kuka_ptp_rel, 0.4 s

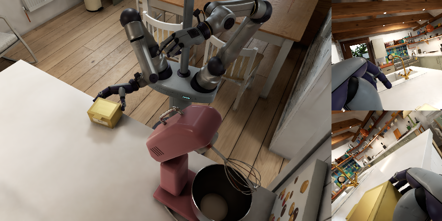R joints -30 35 124 69 -83 45, 531 -192 48, 97 3 -24, 4 -100 0, 106, tips 17 -24 129, 29 122 133, 6 120 135, -18 120 132. L joints -40 -8 103 -16 25 24, 421 59 343, 30 -57 -76, -82 25 -52, 23, tips 16 -20 137, 25 -82 139, 6 -36 99, -11 -31 88. Camera 1096 345 902, -58 -25 -78, -39 92 0

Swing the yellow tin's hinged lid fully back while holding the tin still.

R: SET_thumb({thumb_x -0.1, thumb_y 2.3, thumb_z 1.8})
R: SET_middle({middle_x 0.0, middle_y -6.2, middle_z 1.4})
R: SET_ring({ring_x 0.1, ring_y -6.7, ring_z 1.1})
L: GRIP(23.0)
